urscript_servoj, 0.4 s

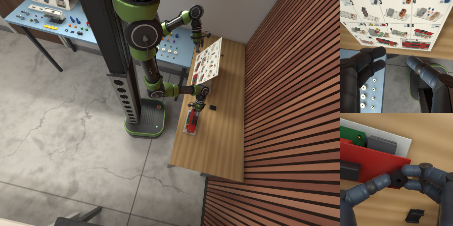R joints -18 2 75 -37 -84 -75, 450 -162 44, 0 6 -100, -17 98 5, 15, tips 0 -16 128, 12 15 130, -12 17 130. L joints 0 -14 142 31 -109 86, 403 188 352, 43 16 -89, -14 -96 -24, 32, tips 0 25 146, 12 -24 147, -12 -24 147. Torso joints 838. Base. Camera 169 -653 1069, 7 40 -91, 99 7 11
servoj([-0.3148, 0.0348, 1.3040, -0.6429, -1.4607, -1.3075]) # right
rq_move(225) # right
set_thumb([0.000, -0.016, 0.128]) # right
set_index([0.012, 0.015, 0.130]) # right
set_middle([-0.012, 0.017, 0.130]) # right
servoj([-0.0080, -0.2512, 2.4841, 0.5452, -1.9004, 1.5040]) # left
rq_move(190) # left
set_thumb([0.000, 0.025, 0.146]) # left
set_index([0.012, -0.024, 0.147]) # left
set_middle([-0.012, -0.024, 0.147]) # left
set_torso([0.838])
set_base([0.000, 0.000, 0.0000])

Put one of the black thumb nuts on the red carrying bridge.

servoj([-0.2323, 0.1898, 1.1077, -0.2727, -1.8946, -0.4318]) # right
rq_move(254) # right
set_thumb([0.000, -0.011, 0.126]) # right
set_index([0.012, 0.013, 0.129]) # right
set_middle([-0.012, 0.011, 0.128]) # right
servoj([-0.0074, -0.2498, 2.4835, 0.5460, -1.9017, 1.5044]) # left
set_index([0.012, -0.025, 0.146]) # left
set_middle([-0.012, -0.025, 0.146]) # left
set_base([0.000, 0.000, 0.0001])
